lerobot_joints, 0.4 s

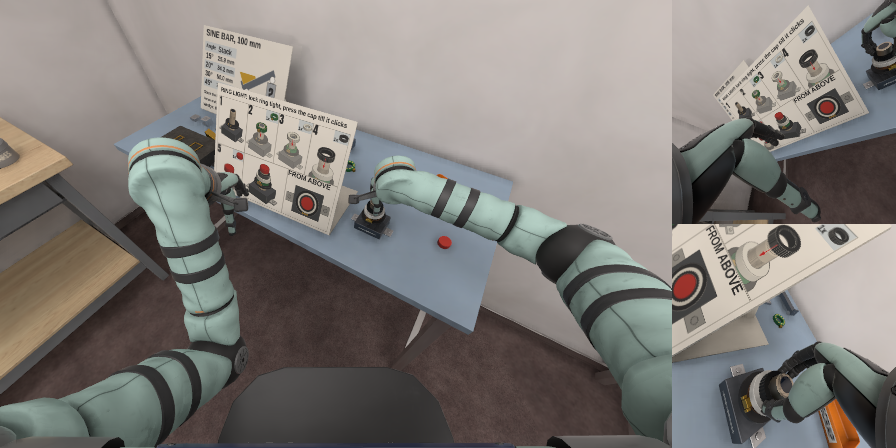R joints 56 35 -58 91 56 -89 92, 549 -103 947, 0 -1 -100, 100 -3 0, 36, tips 13 14 104, 17 64 105, 4 63 105. L joints 28 -8 6 129 56 -156 62, 432 193 1064, 0 0 -100, -100 0 0, 81, tips 13 10 103, 18 -89 104, 3 -90 105. Torso joints 340. Base. Head 0 50. Camera 90 -1 1463, 61 0 -79, 0 -100 0
{"right_j1.pos": 55.7, "right_j2.pos": 34.7, "right_j3.pos": -58.1, "right_j4.pos": 91.0, "right_j5.pos": 55.7, "right_j6.pos": -89.3, "right_j7.pos": 92.0, "right_grip.pos": 45, "right_thumb_x.pos": 12.7, "right_thumb_y.pos": 14.5, "right_thumb_z.pos": 104.5, "right_index_x.pos": 17.4, "right_index_y.pos": 63.8, "right_index_z.pos": 105.2, "right_middle_x.pos": 3.5, "right_middle_y.pos": 63.3, "right_middle_z.pos": 105.4, "left_j1.pos": 28.3, "left_j2.pos": -7.6, "left_j3.pos": 6.0, "left_j4.pos": 129.3, "left_j5.pos": 56.2, "left_j6.pos": -155.9, "left_j7.pos": 62.1, "left_grip.pos": 100, "left_thumb_x.pos": 12.7, "left_thumb_y.pos": 10.3, "left_thumb_z.pos": 103.3, "left_index_x.pos": 17.8, "left_index_y.pos": -89.0, "left_index_z.pos": 104.3, "left_middle_x.pos": 3.4, "left_middle_y.pos": -89.5, "left_middle_z.pos": 105.2, "t1.pos": 339.9, "forward.pos": 0.0, "left.pos": 0.0, "turn_left.pos": 0.0, "pan.pos": -0.1, "tilt.pos": 50.0}

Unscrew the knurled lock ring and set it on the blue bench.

{"right_j1.pos": 57.6, "right_j2.pos": 42.7, "right_j3.pos": -60.2, "right_j4.pos": 85.6, "right_j5.pos": 78.5, "right_j6.pos": -57.2, "right_j7.pos": 24.8, "right_grip.pos": 27, "right_thumb_x.pos": 14.0, "right_thumb_y.pos": 34.9, "right_thumb_z.pos": 100.1, "right_index_x.pos": 16.9, "right_index_y.pos": 49.3, "right_index_z.pos": 102.2, "right_middle_x.pos": 3.2, "right_middle_y.pos": 56.0, "right_middle_z.pos": 103.7, "left_j1.pos": 28.3, "left_j2.pos": -7.7, "left_j3.pos": 6.0, "left_j4.pos": 129.4, "left_j5.pos": 56.2, "left_j6.pos": -156.0, "left_j7.pos": 62.1, "left_grip.pos": 100, "left_thumb_x.pos": 12.7, "left_thumb_y.pos": 10.3, "left_thumb_z.pos": 103.3, "left_index_x.pos": 17.8, "left_index_y.pos": -89.0, "left_index_z.pos": 104.3, "left_middle_x.pos": 3.4, "left_middle_y.pos": -89.5, "left_middle_z.pos": 105.2, "t1.pos": 340.0, "forward.pos": 0.0, "left.pos": 0.0, "turn_left.pos": 0.0, "pan.pos": -0.1, "tilt.pos": 50.0}
